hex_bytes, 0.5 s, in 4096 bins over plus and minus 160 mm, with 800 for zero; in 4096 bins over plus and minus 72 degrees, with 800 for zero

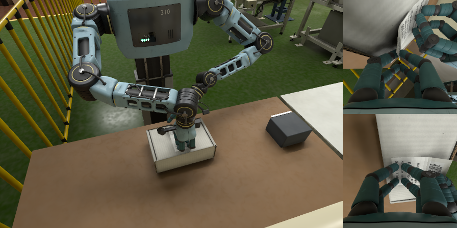R 26 599 447, -3 99 10, -27 -10 96, 4, tips 19 -9 130, 19 10 131, -19 10 131, -19 -9 130. L -8 578 536, -61 47 -64, 12 -74 -66, 0, tips 18 5 130, 19 -6 131, -19 -6 131, -19 5 131. Base. Camera 696, -2 70 71, 100 3 0

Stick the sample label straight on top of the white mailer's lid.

7FC8057FF800800800EF57FB7EB8098008008008008008008007FC80D84883C84883C7F97B7D4E8098958128007427EC80078080780089780B800800800
